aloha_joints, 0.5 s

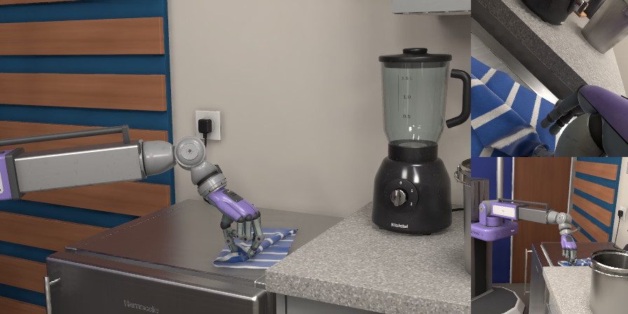R joints 12 95 237 -19 -62 32, 846 -206 880, 0 0 -100, 77 -64 0, 26, tips 15 27 122, 23 68 123, 6 68 123, -8 32 79, -18 32 70. Torso joints 522. Camera 486 -1565 1332, 24 95 -18, 97 -25 -2
[0.207, 1.654, 0.237, -0.324, -1.089, 0.553, 0.28, 0.015, 0.027, 0.122, 0.023, 0.068, 0.123, 0.006, 0.068, 0.123, -0.008, 0.032, 0.079, -0.018, 0.032, 0.070, 0.522]

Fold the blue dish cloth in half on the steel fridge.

[0.188, 1.687, 0.237, -0.223, -1.078, 0.385, 0.30, 0.015, 0.026, 0.122, 0.023, 0.069, 0.123, 0.006, 0.069, 0.123, -0.008, 0.032, 0.078, -0.017, 0.033, 0.071, 0.522]
